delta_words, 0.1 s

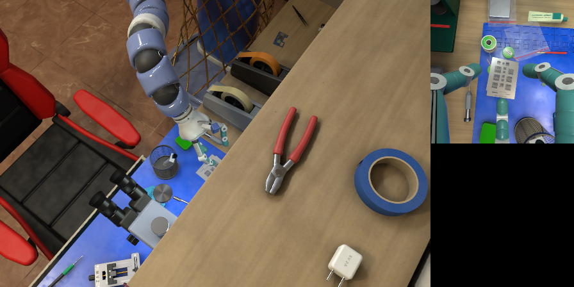R 6 1013 425, 50 80 -33, -80 28 -52, 62, tips 0 -39 146, 33 20 146, -34 20 147. Camera 1926, 1 91 40, 100 -1 0

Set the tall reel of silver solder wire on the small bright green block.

R right 19 down 16 near 1 tipaway 6 cw 13 tipright 6 open 1t500500500i500500500m500500499
